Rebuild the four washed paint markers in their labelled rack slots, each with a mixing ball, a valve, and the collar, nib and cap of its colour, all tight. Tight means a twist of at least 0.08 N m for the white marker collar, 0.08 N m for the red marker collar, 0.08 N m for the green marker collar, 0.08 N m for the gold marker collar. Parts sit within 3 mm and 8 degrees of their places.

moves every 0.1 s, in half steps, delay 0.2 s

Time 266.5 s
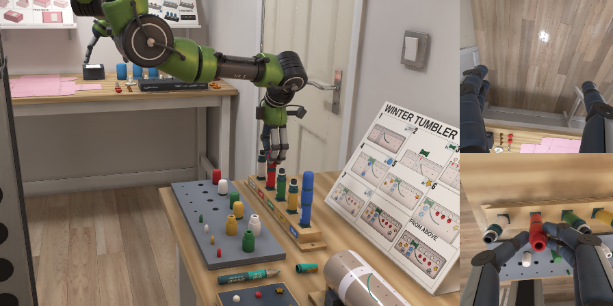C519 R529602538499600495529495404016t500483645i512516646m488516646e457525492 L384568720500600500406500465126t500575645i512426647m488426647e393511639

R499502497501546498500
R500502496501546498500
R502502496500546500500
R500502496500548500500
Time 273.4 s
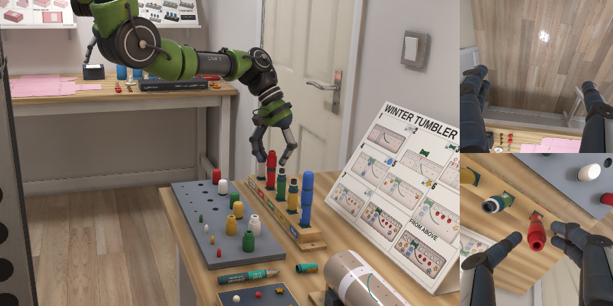C519 R529602538499600500414499551039t500471645i512528646m488528646e449526496 L384568720500600500406500465126t500575645i512426647m488426647e393511639

R498500495501402498500
R500498496501412498500
R502498496501428498500
R501498498503450499500t500504500i500496500m500496500
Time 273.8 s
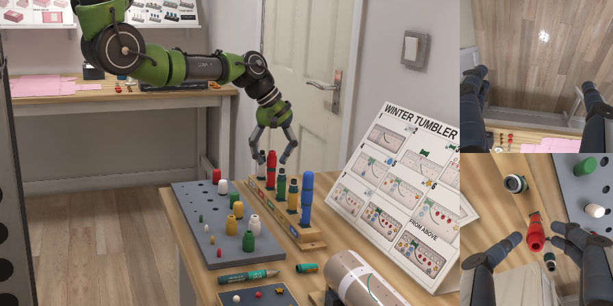C519 R529602538499600500400499495039t500471645i512528646m488528646e443529490 L384568720500600500406500465126t500575645i512426647m488426647e393511639

R503500499503472499500
Rt500501500i500499500m500500501
R502500496t500503499i500497499m500498500
R500498496500500500500t500501500i500499500m500499500
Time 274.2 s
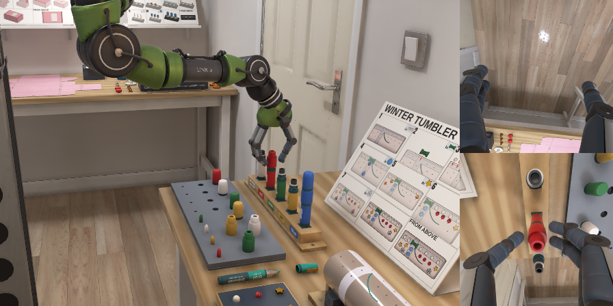C519 R529602538500600500406500467033t500474645i512525646m488525646e441529487 L384568720500600500406500465126t500575645i512426647m488426647e393511639

Rt500505499i500497499m500497499
R499498497t500508498i500494499m500494499
Rt500512497i500491498m500491498
Rt500502501i500494501m500494501
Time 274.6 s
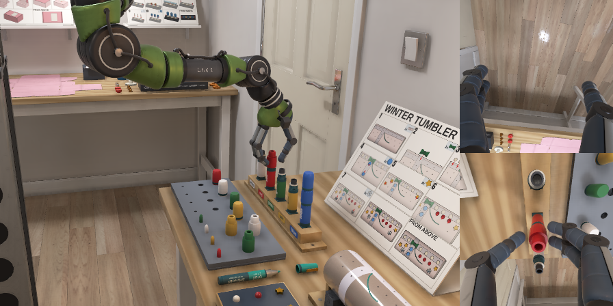C519 R530602538500600500406500467029t500477645i512523646m488524646e441529487 L384568720500600500406500465126t500575645i512426647m488426647e393511639

Rt500500502i500498501m500498501
R498498499t500499501i500501501
Rt500508497i500497498m500496498
Rt500514493i500492496m500491496
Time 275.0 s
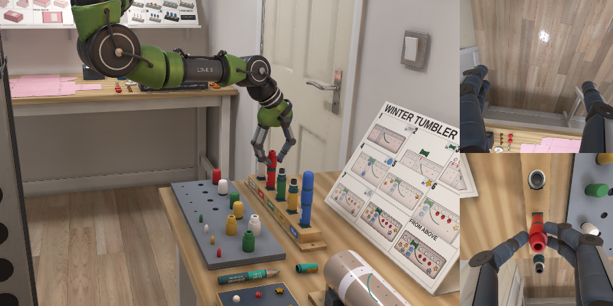C519 R530602538500600500406500467020t500481645i512518646m488519646e441529487 L384568720500600500406500465126t500575645i512426647m488426647e393511639

Ri500491496
Rt500513495i500489497m500488496
hold
hold
